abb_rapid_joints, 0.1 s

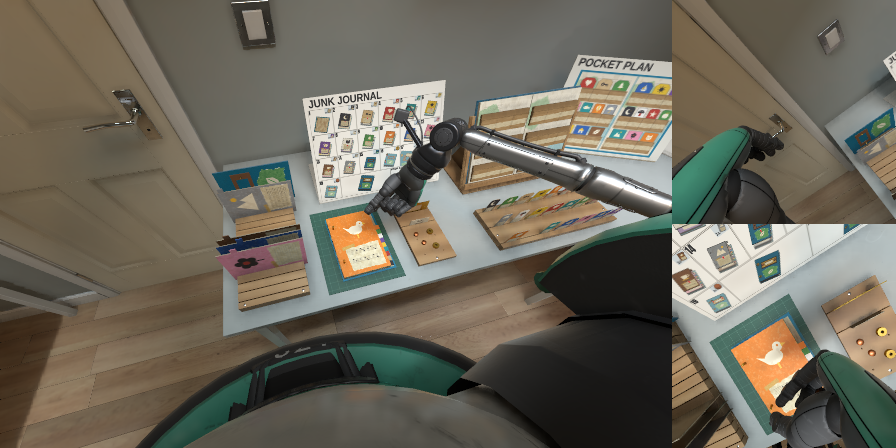R joints 37 66 -50 109 87 -71 100, 396 -185 130, -23 83 -51, 32 -43 -84, 0, tips 15 36 124, 16 57 125, 6 44 74, -10 40 66, -21 39 59. L joints 104 70 -57 116 86 -102 43, 406 274 507, 0 0 -100, -100 0 0, 96, tips 15 12 123, 21 -106 124, 4 -106 125, -13 -107 122, -28 -104 102. Torso joints 358. Base. Head -14 54. Camera 83 -18 577, 54 -14 -83, -25 -97 1
T_ROB_R: MoveAbsJ [37.3,66.2,-50.3,109.3,87.3,-71.1,99.6], vmax, fine, tool0;
T_ROB_R: g_MoveTo 0.0;
T_ROB_R: Set_thumb [15.0,36.2,124.0];
T_ROB_R: Set_index [15.9,57.5,125.5];
T_ROB_R: Set_middle [6.5,43.7,74.2];
T_ROB_R: Set_ring [-10.0,40.4,65.7];
T_ROB_R: Set_little [-21.3,38.8,59.5];
T_ROB_L: MoveAbsJ [103.8,69.7,-57.4,115.5,86.2,-101.8,42.9], vmax, fine, tool0;
T_ROB_L: g_MoveTo 96.0;
T_ROB_L: Set_thumb [15.1,12.0,123.1];
T_ROB_L: Set_index [21.1,-105.7,124.2];
T_ROB_L: Set_middle [4.0,-106.2,125.3];
T_ROB_L: Set_ring [-12.5,-106.9,121.5];
T_ROB_L: Set_little [-28.1,-104.4,102.2];
Set_torso [357.7];
Set_base [0.0,0.0,0.0];
Set_head [-14.2,54.3];

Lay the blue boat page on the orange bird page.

T_ROB_R: MoveAbsJ [41.0,63.3,-51.4,114.4,80.0,-74.8,101.9], vmax, fine, tool0;
T_ROB_R: Set_thumb [15.1,36.3,124.2];
T_ROB_R: Set_index [15.9,56.7,124.9];
T_ROB_R: Set_middle [5.7,43.7,73.9];
T_ROB_R: Set_ring [-9.5,40.4,65.6];
T_ROB_R: Set_little [-21.0,38.8,59.5];
Set_base [-0.1,-0.1,0.0];
